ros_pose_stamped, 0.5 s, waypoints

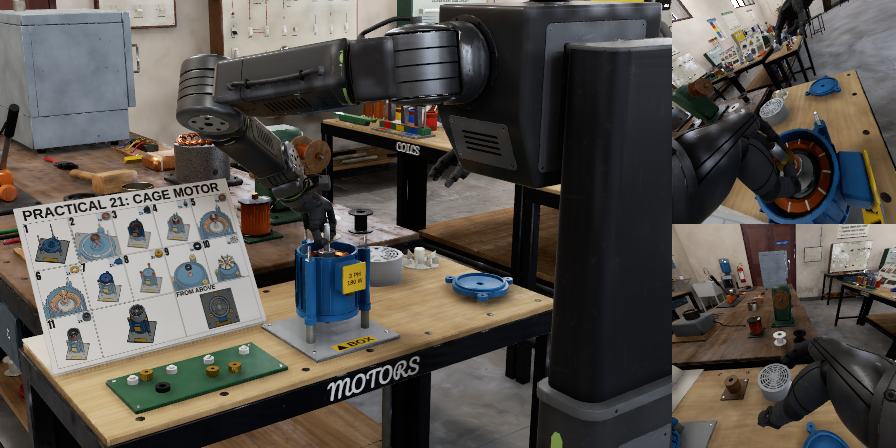R 524 -227 1016, 23 66 -72, 94 -33 0, 66, tips 13 0 105, 19 79 106, 6 79 105, -8 34 55, -18 33 50. L 492 77 938, -18 -16 -97, -58 81 -3, 11, tips 15 -22 91, 14 -55 92, 5 -37 54, -8 -35 49, -18 -34 44. Base. Camera -808 934 1412, 80 -54 -27, -56 -83 -1
right_pose: {position: {x: 0.5243, y: -0.2270, z: 1.0164}, orientation: {x: -0.756, y: -0.536, z: -0.306, w: 0.220}}
right_gripper: {position: 0.0664}
right_thumb: {thumb_x: 0.0125, thumb_y: -0.0002, thumb_z: 0.1048}
right_index: {index_x: 0.0194, index_y: 0.0788, index_z: 0.1056}
right_middle: {middle_x: 0.0055, middle_y: 0.0788, middle_z: 0.1051}
right_ring: {ring_x: -0.0084, ring_y: 0.0339, ring_z: 0.0551}
right_little: {little_x: -0.0179, little_y: 0.0331, little_z: 0.0497}
left_pose: {position: {x: 0.4920, y: 0.0770, z: 0.9377}, orientation: {x: 0.301, y: -0.946, z: 0.049, w: 0.109}}
left_gripper: {position: 0.0114}
left_thumb: {thumb_x: 0.0147, thumb_y: -0.0220, thumb_z: 0.0909}
left_index: {index_x: 0.0144, index_y: -0.0545, index_z: 0.0922}
left_middle: {middle_x: 0.0051, middle_y: -0.0375, middle_z: 0.0544}
left_ring: {ring_x: -0.0080, ring_y: -0.0353, ring_z: 0.0485}
left_little: {little_x: -0.0184, little_y: -0.0343, little_z: 0.0436}
base: {forward: 0.0000, left: 0.0000, turn_left: 0.000}

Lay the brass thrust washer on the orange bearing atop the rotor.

right_pose: {position: {x: 0.5243, y: -0.2271, z: 1.0163}, orientation: {x: -0.756, y: -0.536, z: -0.305, w: 0.220}}
right_gripper: {position: 0.0665}
right_thumb: {thumb_x: 0.0125, thumb_y: 0.0000, thumb_z: 0.1048}
right_index: {index_x: 0.0194, index_y: 0.0787, index_z: 0.1056}
right_middle: {middle_x: 0.0055, middle_y: 0.0791, middle_z: 0.1055}
right_ring: {ring_x: -0.0083, ring_y: 0.0340, ring_z: 0.0549}
right_little: {little_x: -0.0176, little_y: 0.0331, little_z: 0.0492}
left_pose: {position: {x: 0.4925, y: 0.0774, z: 0.9236}, orientation: {x: 0.301, y: -0.946, z: 0.049, w: 0.108}}
left_gripper: {position: 0.0000}
left_thumb: {thumb_x: 0.0141, thumb_y: -0.0246, thumb_z: 0.0894}
left_index: {index_x: 0.0149, index_y: -0.0503, index_z: 0.0907}
left_middle: {middle_x: 0.0051, middle_y: -0.0376, middle_z: 0.0544}
left_ring: {ring_x: -0.0081, ring_y: -0.0345, ring_z: 0.0493}
left_little: {little_x: -0.0180, little_y: -0.0344, little_z: 0.0444}
base: {forward: 0.0000, left: -0.0001, turn_left: 0.000}
